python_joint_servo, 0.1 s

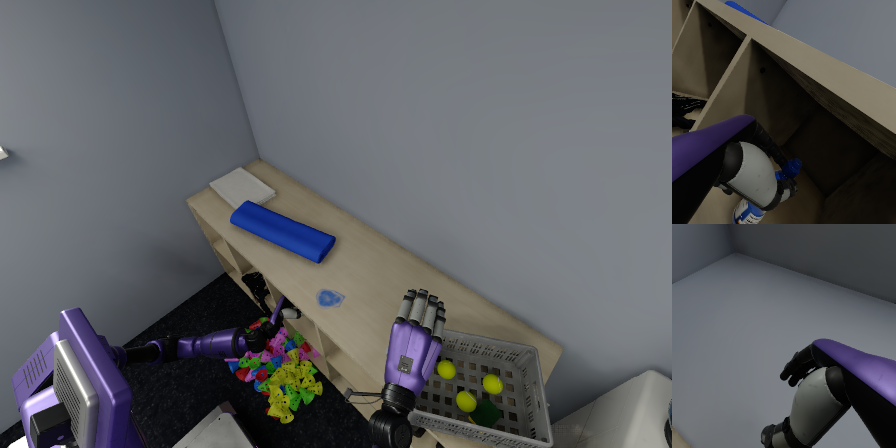R joints 91 66 -55 104 -138 20 -136, 986 -421 1169, 82 33 -47, 43 17 88, 105, tips 26 17 218, 37 147 220, 7 147 219, -22 148 212, -48 151 191. L joints 37 18 -46 98 -39 -59 150, 961 146 588, 83 -48 -27, -50 -86 0, 7, tips 27 -60 217, 28 -108 219, 11 -79 109, -18 -75 98, -39 -73 89. Torso joints 197. Camera 517 -648 2116, 45 52 -72, 70 -71 -8
right.servo_j([1.588, 1.144, -0.964, 1.821, -2.415, 0.354, -2.370])
right.gripper.move(0.105)
right.move_thumb(0.026, 0.017, 0.218)
right.move_index(0.037, 0.147, 0.220)
right.move_middle(0.007, 0.147, 0.219)
right.move_ring(-0.022, 0.148, 0.212)
right.move_little(-0.048, 0.151, 0.191)
left.servo_j([0.647, 0.318, -0.798, 1.704, -0.688, -1.024, 2.613])
left.gripper.move(0.007)
left.move_thumb(0.027, -0.060, 0.217)
left.move_index(0.028, -0.108, 0.219)
left.move_middle(0.011, -0.079, 0.109)
left.move_ring(-0.018, -0.075, 0.098)
left.move_little(-0.039, -0.073, 0.089)
torso.move(0.197)

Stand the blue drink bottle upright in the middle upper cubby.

right.servo_j([1.589, 1.144, -0.966, 1.820, -2.414, 0.354, -2.371])
right.move_index(0.037, 0.148, 0.220)
right.move_ring(-0.022, 0.149, 0.213)
left.servo_j([0.645, 0.316, -0.798, 1.700, -0.687, -1.025, 2.612])
left.gripper.move(0.000)
left.move_thumb(0.030, -0.072, 0.214)
left.move_index(0.029, -0.096, 0.216)
left.move_middle(0.011, -0.079, 0.110)
left.move_little(-0.038, -0.074, 0.089)
